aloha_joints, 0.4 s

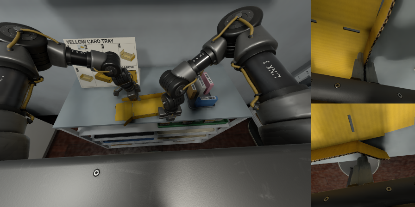R joints 99 5 -121 126 -60 -10 19, 355 -86 21, 0 0 -100, 12 -99 0, 0. L joints 96 19 -120 101 -45 1 87, 511 85 21, 4 -28 -96, 99 12 1, 2. Torso joints 739. Base. Head -3 58. Camera 117 -3 581, 53 -3 -85, -5 -100 0
[1.674, 0.335, -2.101, 1.765, -0.781, 0.013, 1.524, 0.02, 1.720, 0.082, -2.117, 2.195, -1.044, -0.172, 0.328, 0.00, 0.739, 0.000, 0.000, 0.000, -0.052, 1.014]

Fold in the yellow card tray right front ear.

[1.659, 0.327, -2.107, 1.749, -0.777, 0.010, 1.520, 0.00, 1.721, 0.107, -2.122, 2.191, -1.041, -0.168, 0.300, 0.00, 0.739, 0.000, 0.000, 0.000, -0.051, 1.013]
